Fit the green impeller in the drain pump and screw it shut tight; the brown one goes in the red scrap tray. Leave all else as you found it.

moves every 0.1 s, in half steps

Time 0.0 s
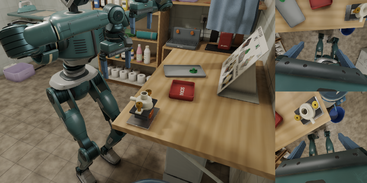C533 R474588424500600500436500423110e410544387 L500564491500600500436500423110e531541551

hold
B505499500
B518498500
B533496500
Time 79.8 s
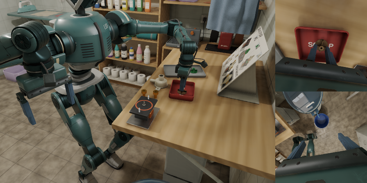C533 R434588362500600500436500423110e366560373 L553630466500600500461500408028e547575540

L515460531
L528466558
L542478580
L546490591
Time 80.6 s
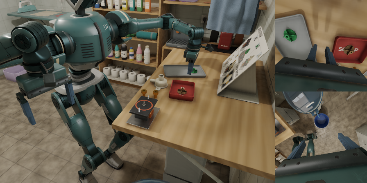C533 R434588362500600500436500423110e366560373 L569623498500600499461499408028e540572565

L548500595
L547498593e471492549
L543498588e472490542
L539498577
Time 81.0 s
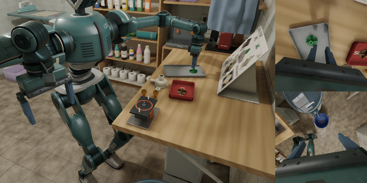C533 R434588362500600500436500423110e366560373 L578623517500600499461499408028e534571576

L528500558
L519500535
L510504518
L502506506
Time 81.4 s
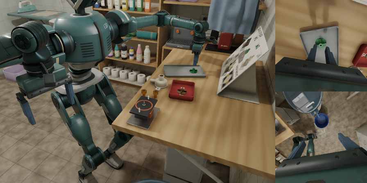C533 R434588362500600500436500423110e365560373 L582623524500600499461499408028e531571579

L500506500
hold
L500502500
hold
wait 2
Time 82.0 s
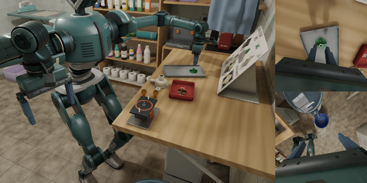C533 R434588362500600500436500423110e365560373 L581624524500600500461500408028e531571579

L497508499502500499503
L494518500
L494528500
L498532501
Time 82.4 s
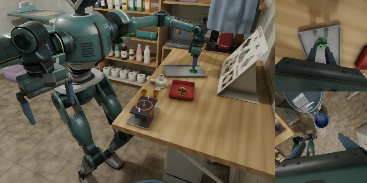C533 R434588362500600500436500423110e365560373 L581628524500600501461501408028e531571580

L500528500500500500503
L500518500500500500495
L500508500
L500504500
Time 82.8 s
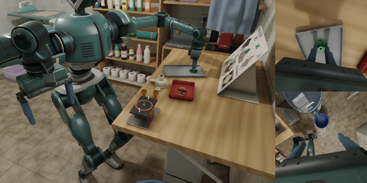C533 R434588362500600500436500423110e365560373 L581631524500600501461501408026e531572579

hold
L500500500500502500482
hold
hold
